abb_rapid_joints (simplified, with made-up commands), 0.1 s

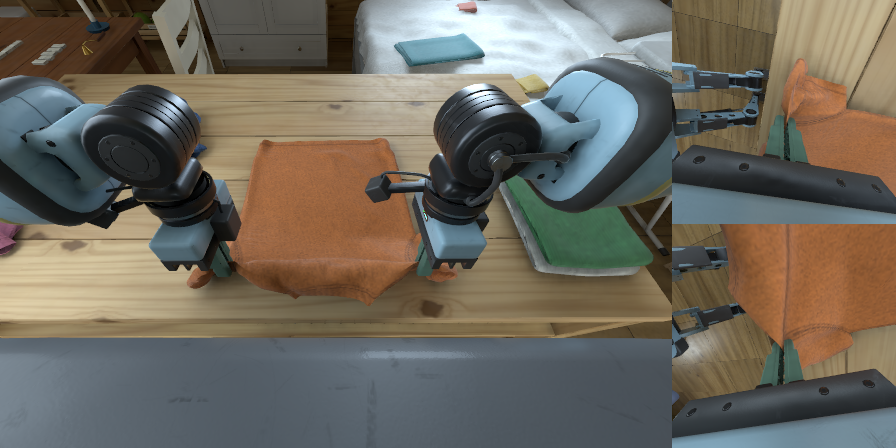R joints 118 39 -89 128 -79 92 -1, 343 -133 911, -19 -1 -98, 98 0 -19, 4. L joints 110 46 -79 131 99 -98 -4, 341 169 911, -19 0 -98, 98 0 -19, 3. Torso joints 381. Base. Head 0 58. Camera 193 0 1268, 53 0 -85, 0 -100 0
T_ROB_R: MoveAbsJ [118.3,38.9,-88.6,127.7,-78.7,91.7,-1.1], v10, fine, tool0;
T_ROB_R: g_MoveTo 3.9;
T_ROB_L: MoveAbsJ [109.9,45.6,-79.1,130.7,98.9,-98.5,-3.9], v10, fine, tool0;
T_ROB_L: g_MoveTo 3.5;
Set_torso [380.6];
Set_base [0.0,0.0,0.0];
Set_head [0.1,58.0];

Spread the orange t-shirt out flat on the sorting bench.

T_ROB_R: MoveAbsJ [115.4,38.7,-89.4,124.7,-75.0,91.8,-3.8], v150, fine, tool0;
T_ROB_R: g_MoveTo 5.9;
T_ROB_L: MoveAbsJ [108.3,45.1,-81.5,127.0,103.1,-97.9,-6.5], v150, fine, tool0;
T_ROB_L: g_MoveTo 0.0;
Set_torso [377.1];
Set_base [-0.1,0.0,0.0];
Set_head [0.1,57.9];
